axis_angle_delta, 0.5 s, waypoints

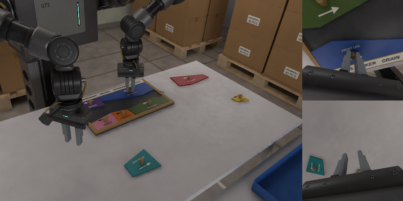R 596 -242 98, 0 0 -100, -88 -47 0, 28. L 396 156 28, 0 0 -100, -61 -80 0, 12. Base. Camera 1181 -538 691, -56 60 -57, 69 72 8

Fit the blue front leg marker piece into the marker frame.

right position: 0.0 0.0 0.0
left position: 0.0 0.1 -0.1; rotation: -0.27 0.26 -0.93 0.5; gripper: 2.7
base: 0.0 0.0 0.0
